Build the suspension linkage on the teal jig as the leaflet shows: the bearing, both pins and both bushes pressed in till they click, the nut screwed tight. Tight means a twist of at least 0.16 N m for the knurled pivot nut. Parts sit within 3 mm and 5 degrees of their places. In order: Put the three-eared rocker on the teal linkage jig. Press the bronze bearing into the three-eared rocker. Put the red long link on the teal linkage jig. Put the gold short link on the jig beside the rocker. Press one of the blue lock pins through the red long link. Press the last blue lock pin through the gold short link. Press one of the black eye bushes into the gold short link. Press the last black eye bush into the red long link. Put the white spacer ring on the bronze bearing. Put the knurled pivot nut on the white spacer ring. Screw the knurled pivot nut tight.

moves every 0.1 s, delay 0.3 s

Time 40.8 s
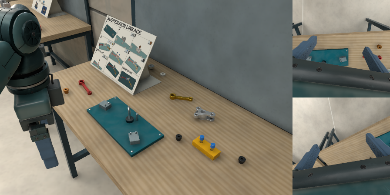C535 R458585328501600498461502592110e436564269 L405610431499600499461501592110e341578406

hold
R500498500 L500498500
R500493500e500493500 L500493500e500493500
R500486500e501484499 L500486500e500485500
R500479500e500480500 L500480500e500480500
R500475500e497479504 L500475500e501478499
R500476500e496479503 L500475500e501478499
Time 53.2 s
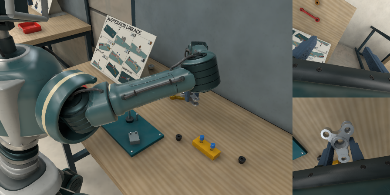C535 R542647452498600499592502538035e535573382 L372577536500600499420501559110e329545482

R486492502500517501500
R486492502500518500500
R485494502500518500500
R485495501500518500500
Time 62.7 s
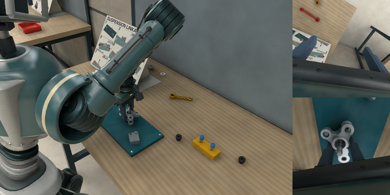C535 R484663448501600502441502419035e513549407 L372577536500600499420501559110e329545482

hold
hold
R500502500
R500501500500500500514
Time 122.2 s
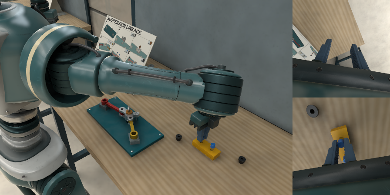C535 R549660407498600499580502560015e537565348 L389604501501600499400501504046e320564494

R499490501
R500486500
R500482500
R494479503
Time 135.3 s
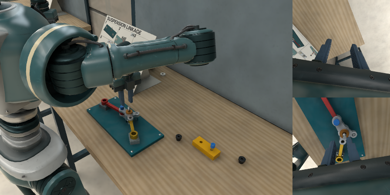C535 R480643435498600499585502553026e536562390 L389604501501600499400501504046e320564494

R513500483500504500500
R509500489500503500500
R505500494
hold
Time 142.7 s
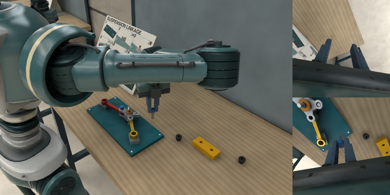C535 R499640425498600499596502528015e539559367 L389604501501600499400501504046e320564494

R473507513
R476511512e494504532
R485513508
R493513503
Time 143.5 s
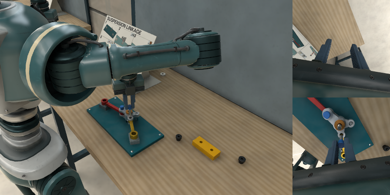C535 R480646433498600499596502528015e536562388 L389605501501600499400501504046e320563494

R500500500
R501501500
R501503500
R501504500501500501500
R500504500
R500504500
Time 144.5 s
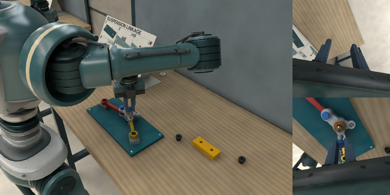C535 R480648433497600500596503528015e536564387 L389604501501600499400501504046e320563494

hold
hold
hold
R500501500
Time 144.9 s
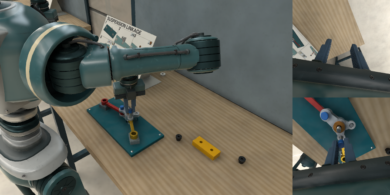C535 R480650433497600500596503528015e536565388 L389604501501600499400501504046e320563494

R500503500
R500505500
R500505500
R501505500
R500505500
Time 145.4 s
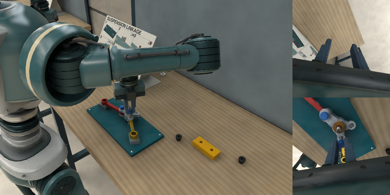C535 R480651433497600500596503528015e536565388 L389604501501600499400501504046e320563494

R500505500
R500504500
R500502500501500500500
hold
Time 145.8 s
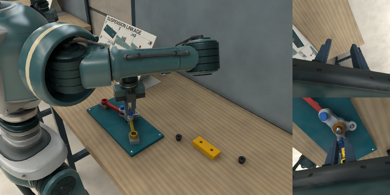C535 R480653433497600500596503528015e536566388 L389604501501600499400501504046e320563494

hold
R500502500
R500503500501500500500
R500504500
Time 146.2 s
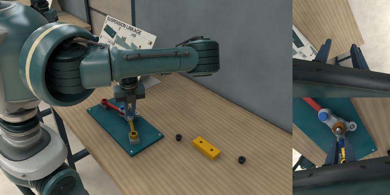C535 R480653433497600501596502528015e536567388 L389604501501600499400501504046e320563494

R501504500501500500500
R501505500
R501505501501500500500
R501506501
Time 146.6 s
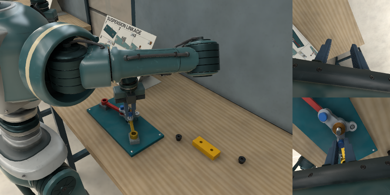C535 R480653433497600502596502528015e536567387 L389604501501600499400501504046e320563494

R501506501
R501506501
R501506500
R501506501
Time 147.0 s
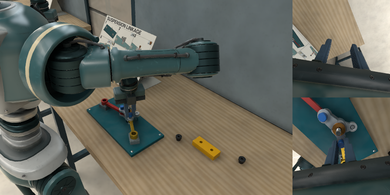C535 R481655433497600503596502528015e536568387 L389604501501600499400501504046e320563494

R501506501
hold
hold
hold
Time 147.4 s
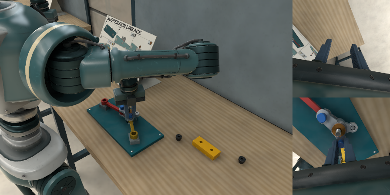C535 R481656433497600503596502528015e536568387 L389604501501600499400501504046e320563494

R500503501
R500504501
R500505501
R500506501
R500506501
R500507501
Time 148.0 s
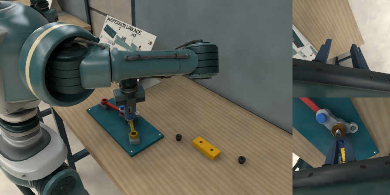C535 R480657433497600503596502528015e536569388 L389604501501600499400501504046e320563494

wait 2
R500506501
R500505501
R500504501
R500503501
R500501501499500500500
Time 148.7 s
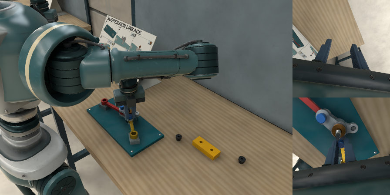C535 R480657433498600503596502528015e536569388 L389604501501600499400501504046e320563494

R500499501
R500498501499500500500
R500496501499500500500
R500496501
R500497501500500500500
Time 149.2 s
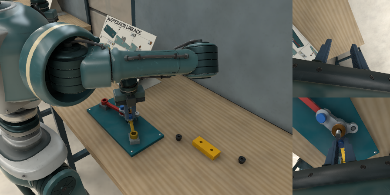C535 R480656433498600501596502528015e536569388 L389604501501600499400501503046e320563494

hold
hold
hold
R500499501500500499500
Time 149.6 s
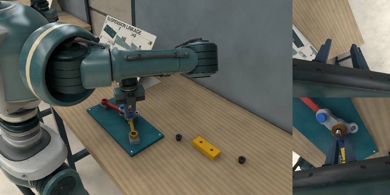C535 R480655433498600500596502528015e536568389 L389604501501600499400501504046e320563494

hold
R500499501500500499500
R500499500499500499500
hold
hold
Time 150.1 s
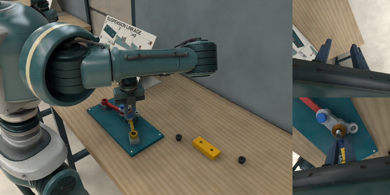C535 R480655433499600499596502528015e535568390 L389604501501600499400501504046e320563494

R500499500
R500498500
hold
hold
hold
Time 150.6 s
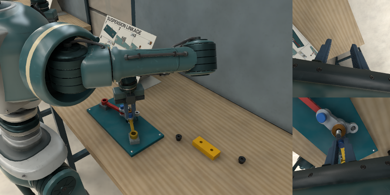C535 R480655433499600498596501528015e535568390 L389604501501600499400501504046e320563494

R500500500499500499500
R500499500499500498500
hold
hold
hold
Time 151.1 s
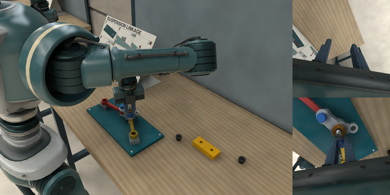C535 R480655433500600497596500528015e535568392 L389604501501600499400501504046e320563494

hold
R500500500501500501500
R501501500502500502500
R501501500503500502500
R500502500502500502500e502499495
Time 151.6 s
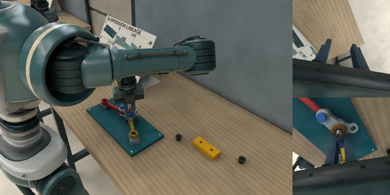C535 R480655433501600497596500528015e535568391 L389604501501600499400501504046e320563494

R500502500e501497499
R500501500501500500500
R500501500501500500514
R500501500500500500511
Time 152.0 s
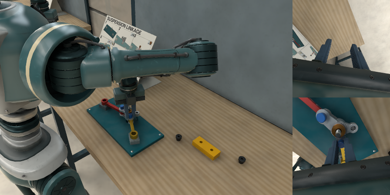C535 R481656433498600500596502528015e536568389 L389605501501600499400501504046e320564494

R500500500500500500500
hold
R500499500
R500494500
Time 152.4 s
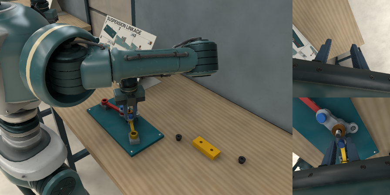C535 R481656433498600501596502528026e536568389 L389604501501600499400501504046e320564494

R500488500
R500482500499500500500
R499479500
R500481500499500500500
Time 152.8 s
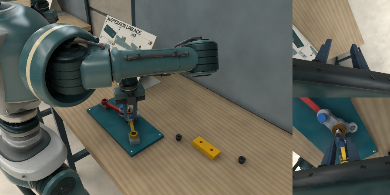C535 R481654433498600501596502528026e536567388 L389604501501600499400501504046e320564494

R500487499
R500493500
hold
hold
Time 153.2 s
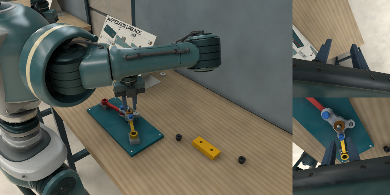C535 R480646433498600500596502528026e536563387 L389604501501600499400501504046e320564494

hold
R509501497500503500511
R519502493500506500500
R529502490500508500500
R535501488500510500500
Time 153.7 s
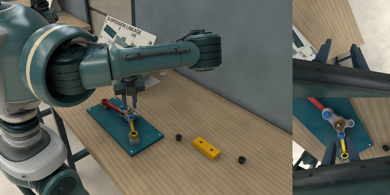C535 R481645433498600500596502527027e537562386 L389604501501600499400501504046e320564494

R538500486500511500500e503497463
R539501486500511500500e501495466
R539503486500511500500
R538506487500511500500
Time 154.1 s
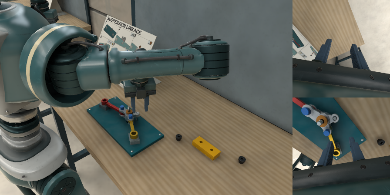C535 R494646429497600500599503514037e539562371 L389604501501600499400501504046e320564494

R536511487499511499500
R534515487499510499500
R532519489500509500500
R528522490500509500500
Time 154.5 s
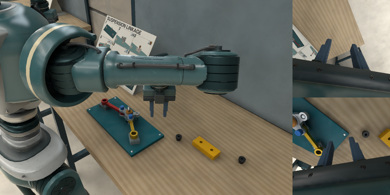C535 R512648424497600500600503497037e539562358 L389604501501600499400501504046e320564494

R522519492500507500500
R515514494500505499500
R507507497
R502502499
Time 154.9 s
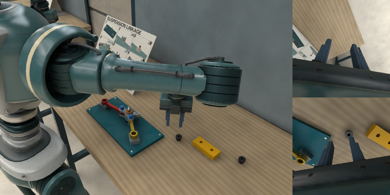C535 R525656420497600500598503482037e538565354 L389604501501600499400501504046e320564494

hold
hold
R500502500
R500506500
R500510500
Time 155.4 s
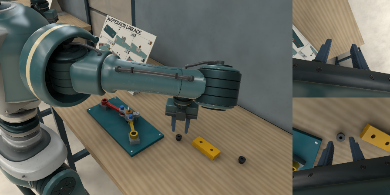C535 R528659419498600500598502479037e538566354 L389604501501600499400501504046e320564494

R499512500
R499512500
R500512499e501500505
R500510499
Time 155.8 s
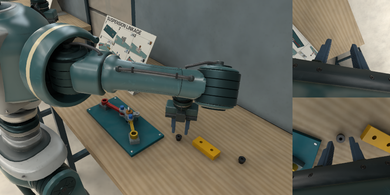C535 R528662419498600500598502480037e538567355 L389604501501600499400501504046e320564494

R500506500
R500503500
R500501500
hold
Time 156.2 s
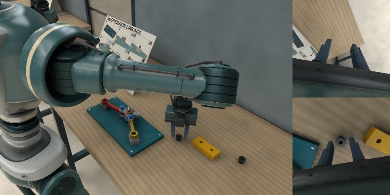C535 R528667419498600500598502480037e538568358 L389604501501600499400501504046e320564494

R500500500500500500464
hold
hold
hold
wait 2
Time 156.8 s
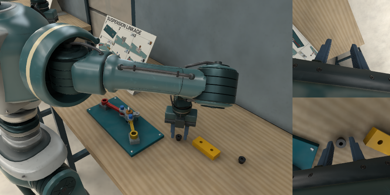C535 R528668419498600500598502479037e538568358 L389604501501600499400501504046e320564494

hold
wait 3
R500490500
R499480500
R494473500
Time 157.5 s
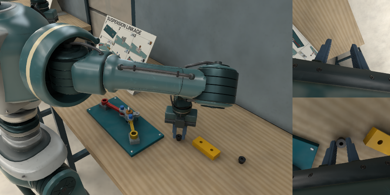C535 R528668419498600500598502479023e538568358 L389604501501600499400501504046e320564494

R487472500
R476477499
R466484497
R462488497
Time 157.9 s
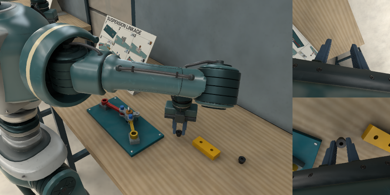C535 R526658419498600500598502479023e538565353 L389604501501600499400501504046e320564494

R462489497500500501500
R460493496e502498509
R457499496
R457503497
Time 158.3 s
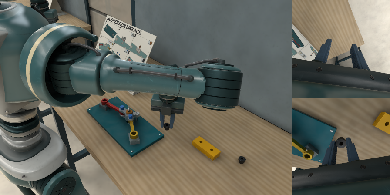C535 R513652418498600500598502479023e538564352 L389604501501600499400501503046e320564494

R461504498
R469504498
R478504498
R489503499
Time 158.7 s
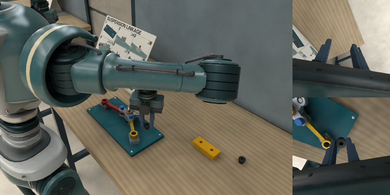C535 R492651416498600500598502479023e539566361 L389604501501600499400501504046e320564494

R497501499
hold
R500500500
hold
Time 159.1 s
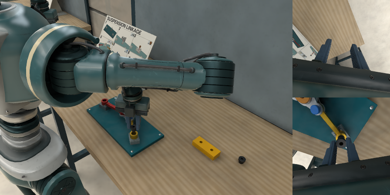C535 R485652415498600500598502479023e539568366 L389604501501600499400501504046e320564494

R500502500
R500504499
R500505499
R500506500
R500507500
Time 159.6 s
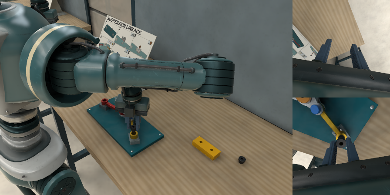C535 R484652415498600500598502479023e539568366 L389604501501600499400501504046e320564494

R501507500
R501507500
R500507500e500501504
R500505500
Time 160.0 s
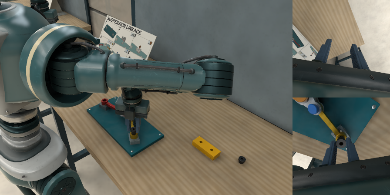C535 R485655415498600500598502479023e539570366 L389604501501600499400501504046e320564494

R500503501
hold
hold
R500503500
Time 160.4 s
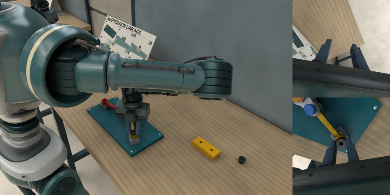C535 R485658415498600500598502479023e539570367 L389604501501600499400501503046e320564494

R500504500
R501505500
R501507500
R501508500
R500510500
hold
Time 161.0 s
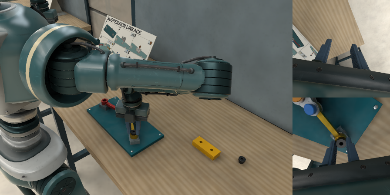C535 R485658415498600500598502480023e539570367 L388604501501600499400501504046e320564494

R500511500
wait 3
R500509500
R500508500
R500506500
R500503500
R500501500
R500499500
R500498500
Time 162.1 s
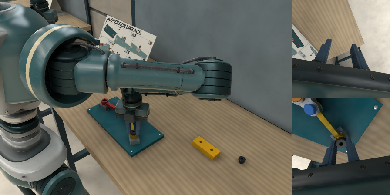C535 R485658415498600500598502480023e539570367 L388604501501600499400501503046e320564494

R500497500
hold
hold
hold
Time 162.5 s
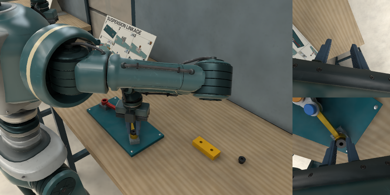C535 R485658415498600500598502480023e539570367 L389604501501600499400501503046e320564494

hold
R500501500
R500502500
R500502501
R501502500
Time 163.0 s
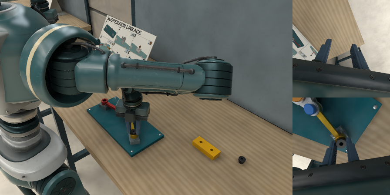C535 R485657415498600500598502480023e539570367 L389604501501600499400501504046e320564494

R501501500500500500515
R500501500500500500513
R500501500
hold
